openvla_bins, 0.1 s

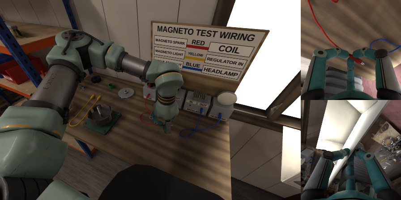R 622 102 160, 0 75 66, -40 61 -68, 0, tips 0 -11 146, 4 2 146, -5 2 145. L 59 111 532, 3 75 66, 79 -42 45, 12, tips 0 14 132, 12 -7 131, -11 -8 132. Base. Head 23 42. Camera 507, 0 -74 -67

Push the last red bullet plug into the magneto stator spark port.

128 128 128 128 128 128 61 128 128 128 128 128 128 128 128 128 125 122 137 128 104 104 0 128 128 128 128 128 128 128 128 128 128 128 128 128 128
